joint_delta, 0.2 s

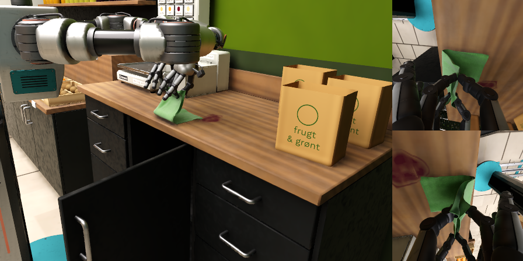R joints 92 42 -93 91 -73 85 36, 527 -172 987, -16 22 -96, -97 -21 11, 0, tips 0 -7 146, 23 87 142, 0 10 148, -23 78 145. L joints 93 11 -91 78 -77 79 76, 521 -73 1000, -8 -24 -97, 98 16 -12, 0, tips 0 9 145, 23 -86 142, 0 -6 148, -23 -77 146. Torso joints 676. Base. Camera 6 -1209 1264, 47 82 -34, 87 -49 2

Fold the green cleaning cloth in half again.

R479457490412512524449500t500514493i500502499m500479490r500500500 L467485500412523514421500t500489495i500499500m500519490r500500500 B500500500
